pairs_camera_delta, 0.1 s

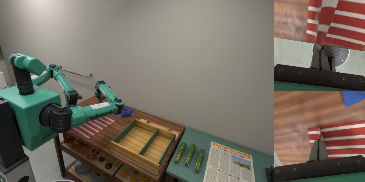R -360 111 1550, -16 81 57, 80 44 -40, 2. L -537 208 1313, -21 84 50, 79 44 -42, 2. Base. Camera 912, 5 -91 -41

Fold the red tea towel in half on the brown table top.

R: position x=+11 y=+13 z=-2 rotation rx=+1.4 ry=-1.0 rz=+2.4 grip=+3 | L: position x=+8 y=+12 z=-1 rotation rx=+1.9 ry=-0.9 rz=+2.2 grip=-2 | base forward=+0 left=+0 turn_left=+0.0
